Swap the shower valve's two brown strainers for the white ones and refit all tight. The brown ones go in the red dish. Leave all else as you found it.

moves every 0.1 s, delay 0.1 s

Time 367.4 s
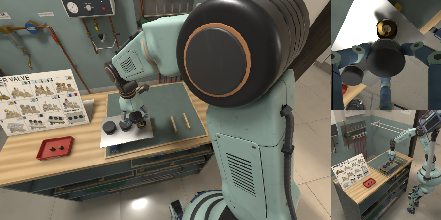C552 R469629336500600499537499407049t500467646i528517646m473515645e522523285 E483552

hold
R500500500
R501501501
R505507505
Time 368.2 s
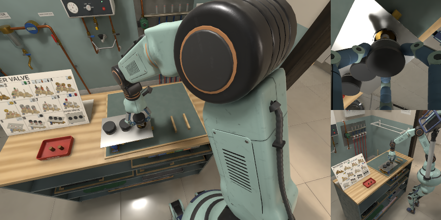C552 R472635339500600498537498407049t500467646i528517646m473515645e522525287 E483552

R502516502
R500514499
R500512499
R500507500
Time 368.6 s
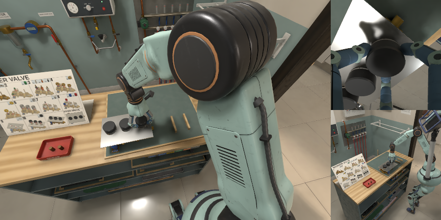C552 R473642340500600499537499407048t500467646i528516646m474515645e520527290 E483552

hold
hold
R500501499
R500498499
hold
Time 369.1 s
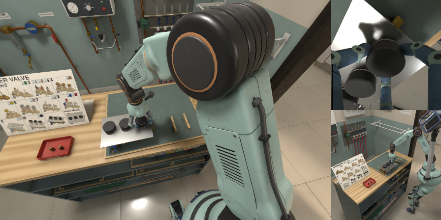C552 R473642340500600499537499407048t500466646i528516646m474515645e519528290 E483552

R500498500
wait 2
R500500500
R500501500t500519493i476486489m523487489
Rt500506498i491495497m508495497
Rt500499500i501500500m499500500
R500502500t500497500i503501500m497501500
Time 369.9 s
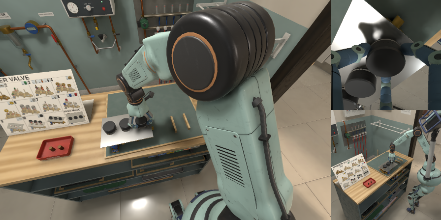C552 R473642341500600499537499407050t500466646i529517646m473516646e519528291 E483552

Rt500495500i504502500m496502500
Rt500487500i511506500m487508500
Rt500489501m488507501
Rt500494501m492505501
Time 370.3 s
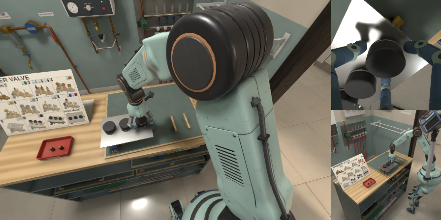C552 R473643341500600499537499407068t500456646i536521646m465520646e519528291 E483552

hold
hold
R500498500i500500501
R500489500
R500476499
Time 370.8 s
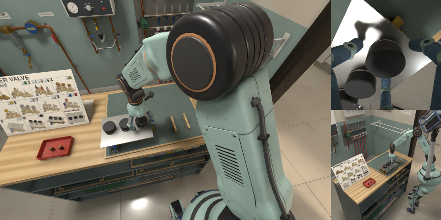C552 R473643341500600499537499407078t500453647i541523646m460523647e519528291 E483552

R501461498
R502451493
R505448479
R508452465
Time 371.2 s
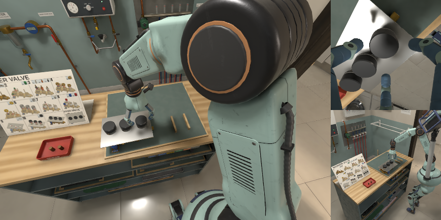C552 R473627339500600499537499407077t500453647i541523647m460523647e525522284 E483552

R510457457
R510466458
R508476467
R505484478
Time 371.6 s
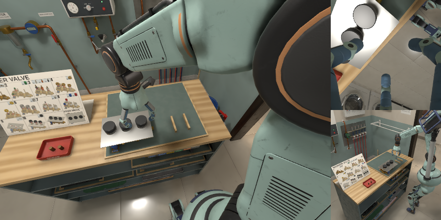C552 R477609323500600500537500407077t500453647i541523647m460523647e536514269 E483552

R502492489
hold
hold
hold
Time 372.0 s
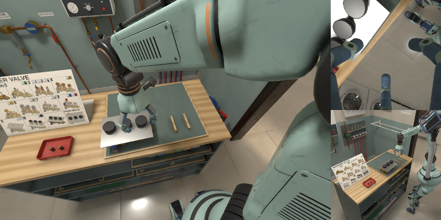C552 R479604316500600499537499407077t500453647i541523647m460523647e540512265 E483552

hold
hold
hold
hold
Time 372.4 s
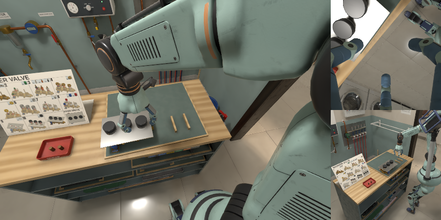C552 R479605317500600499537499407077t500453647i541523647m460523647e540512265 E483552

hold
hold
hold
hold
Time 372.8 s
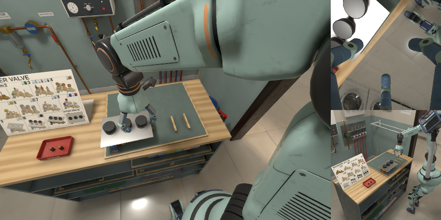C552 R478605317500600499537499407077t500453647i541523647m460523647e540512265 E483552

done
